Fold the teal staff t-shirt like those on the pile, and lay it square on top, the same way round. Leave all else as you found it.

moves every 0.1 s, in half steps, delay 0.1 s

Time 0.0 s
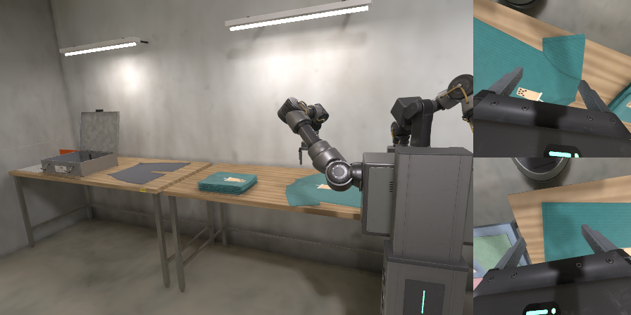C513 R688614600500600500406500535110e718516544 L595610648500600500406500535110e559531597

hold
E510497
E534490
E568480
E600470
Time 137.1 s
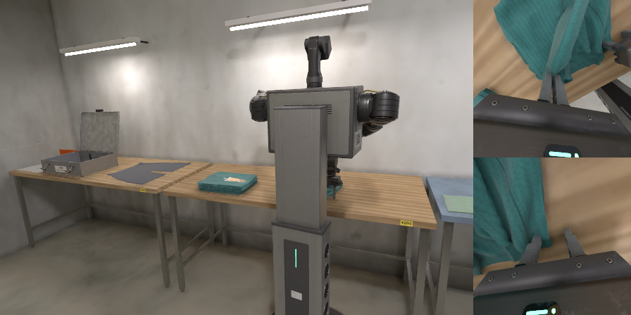C513 R622662653500600500583500445046e662555625 L587623693500600500520500402005e536521702

R521502488
R519500489
R514502492
hold
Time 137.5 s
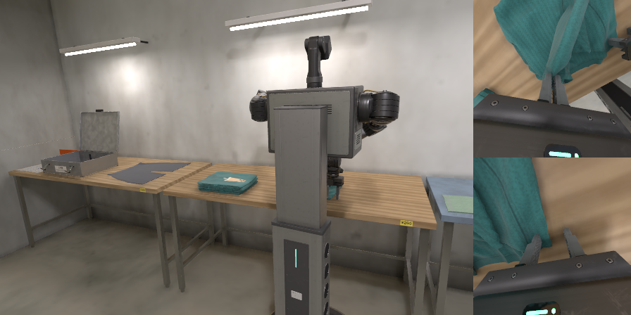C513 R625662651500600500583500445046e666555624 L587623693500600500520500402005e536521702

hold
hold
R503490498499500498500
R503480498
R495478503499500498500
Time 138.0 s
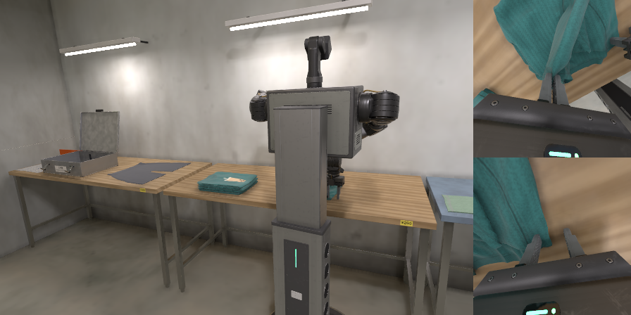C513 R626660651500600500583500445045e666554624 L587623693500600500520500402005e536521702

R486486508e487500505
R482496513e483512503
R485506511e486520499
R491516505
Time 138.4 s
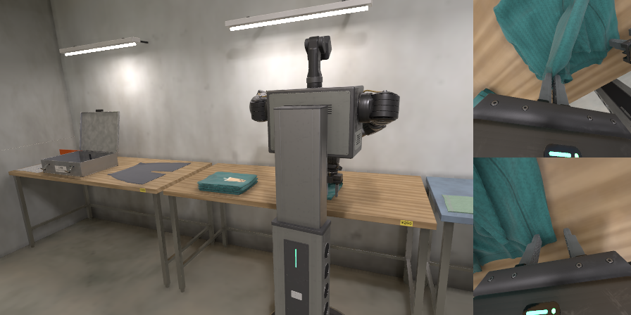C513 R623659653501600500583499445045e664555624 L587623693500600500520500402005e536521702

R498520501
R500514500
hold
hold
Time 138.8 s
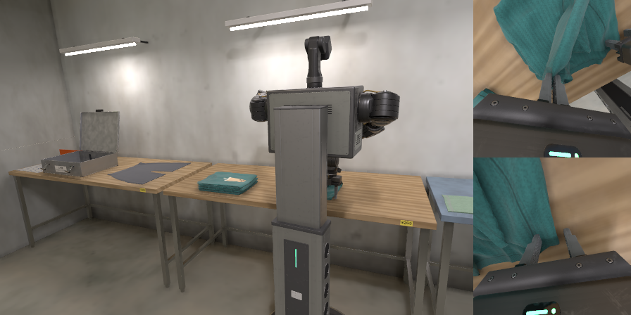C513 R622661653501600500583499445045e662557624 L587623693500600500520500402005e536521702

hold
R502502499
hold
R500504500
R500504500
hold
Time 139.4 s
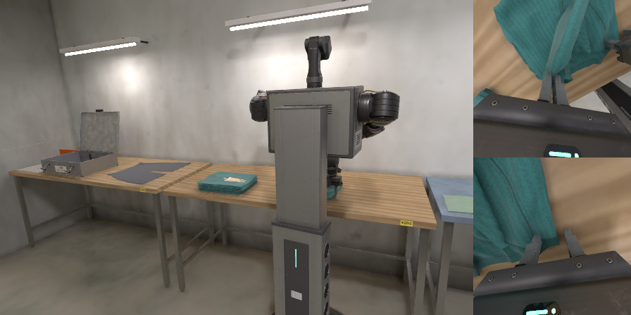C513 R622662653501600500583499445045e662557624 L587623693500600500520500402005e536521702

hold
R500504500
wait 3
R500504500499500498492
R498504501
R497504502499500498489
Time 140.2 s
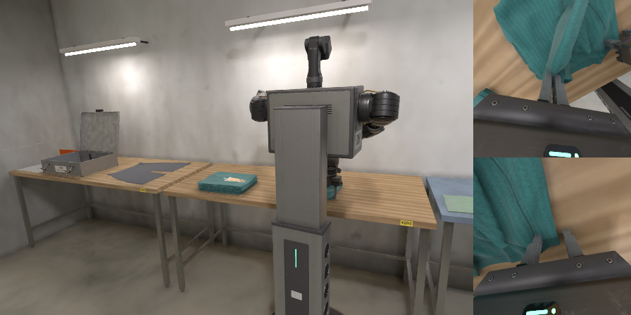C513 R622662653501600500583499445037e662558624 L587623693500600500520500402005e536521702

R495504503
R495504503500500500493
R495504503
R495504503500500500493
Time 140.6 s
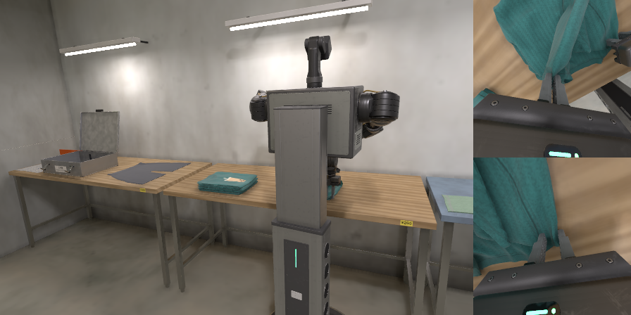C513 R621662654501600500583500445024e661558624 L587623693500600500520500402005e536521702

R493504504
R495504503499502498493
R495504503
R495504503500500500494
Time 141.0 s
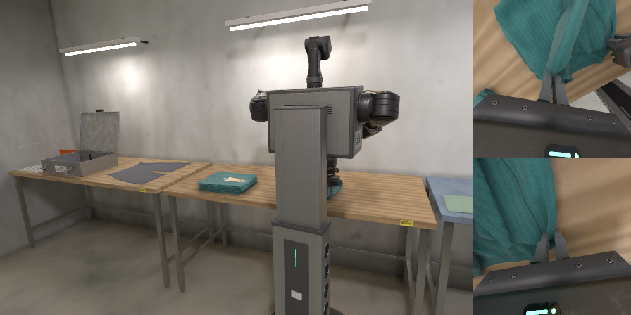C513 R620662655501600500583499444012e659558625 L587623693500600500520500402005e536521702

R493504504500500500494
R495504503
hold
hold
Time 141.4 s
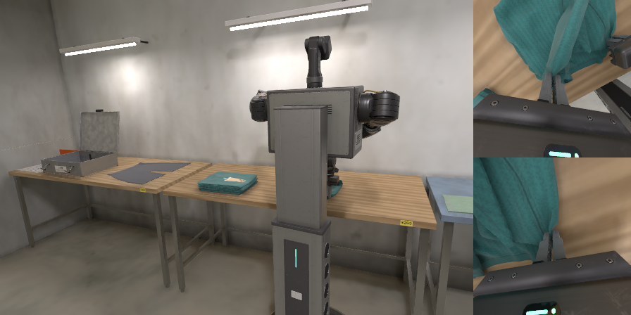C513 R619662655501600500583499444005e658558625 L587623693500600500520500402005e536521702

hold
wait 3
R500490500498494501500 L498494501500504500500
R502476499498490501500 L496490500500506500500
R503466498500488500500 L492484502500506500500
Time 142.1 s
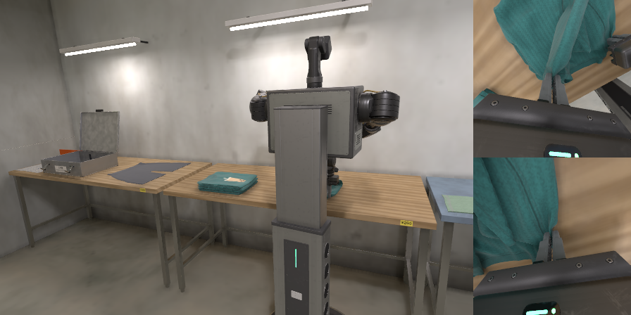C513 R620660655501600499585499447004e659556625 L586622693500600500518500402005e535520702

R502462496501486502500 L491482501500506500500
R505456497500484500500 L491478501500508500500
R509452495500482500500 L489476502500510500500
R509448495500482500500 L488474502500510500500
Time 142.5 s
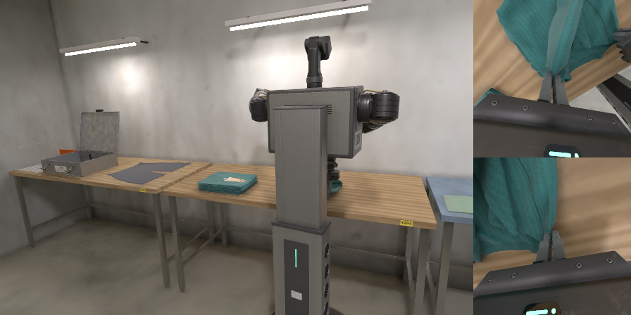C513 R621651655501600500590499456004e663550626 L584618694500600500513500401005e533517701

R509446492500480500500 L486474503500510500500
R511442491500478500500 L486470503500512500500
R514440492498476501500 L485468502500512500500
R513436490498476501500 L483466503500512500500
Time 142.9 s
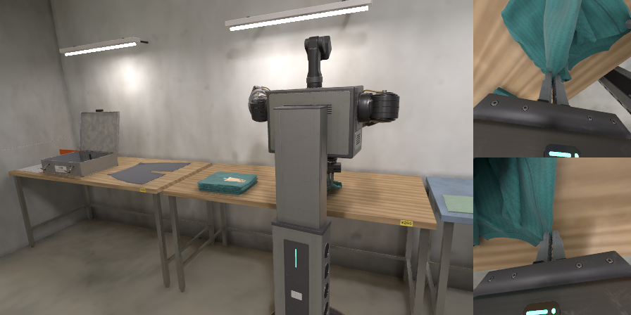C513 R623640653501600500595499470004e668541626 L582613694500600500506500400005e529513701

R516434488498474501500 L483464503500512500500
R518432487500474500500 L480462502500514500500
R518434487500474500500 L480462502501514502500
R513458490500484500500e516458496 L487476501
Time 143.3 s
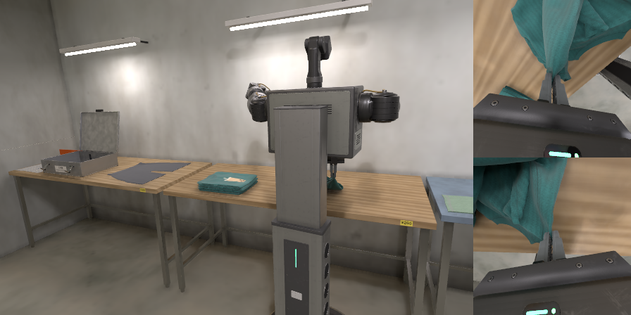C513 R626627651500600500599500487004e673530625 L578605695500600500497500400005e524509700

R504482495
hold
L501500502
hold
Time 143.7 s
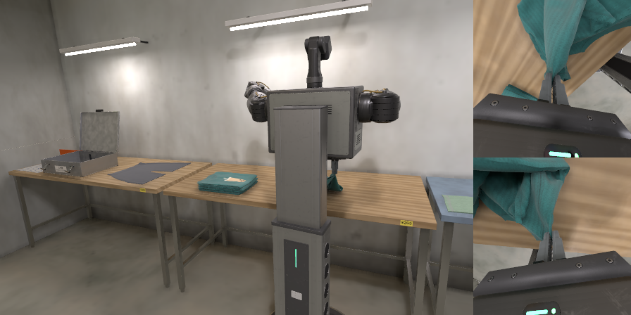C513 R627625651500600500599500489004e673527625 L577604695499600500496500400005e524508700

hold
R510470490500488500500 L491482501499506498500
R519440485499478498500 L481466504499512498500
R526422481499472498500 L475454505499514498500
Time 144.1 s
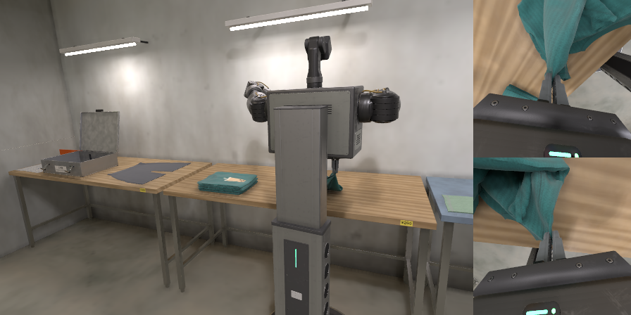C513 R629620650501600500600499496004e676523624 L576601696500600500492500400005e521506700

R525424479500470500500 L473454502500516500500e466466489
R528426477500470500500 L472452504500516500500e467464487
R531426478500470500500 L472452504500516500500
R532426475498470501500 L473452506500514500500
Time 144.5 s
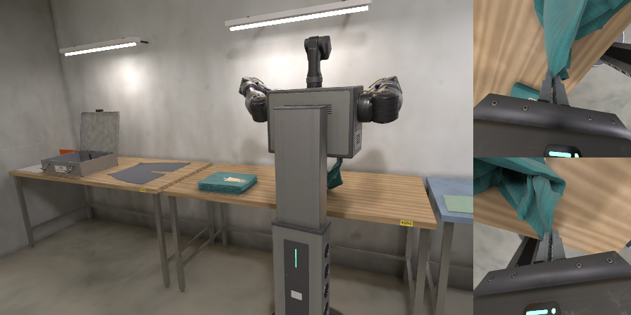C513 R634605645501600501599499517004e682510619 L570592696501600500482500402005e514500697

R532426475498470501500 L472450504500514500500
R533426474498470501500 L471450505498516501500
R534428471500470500500 L470450504500516500500
R536430470500472500500 L471450505500514500500
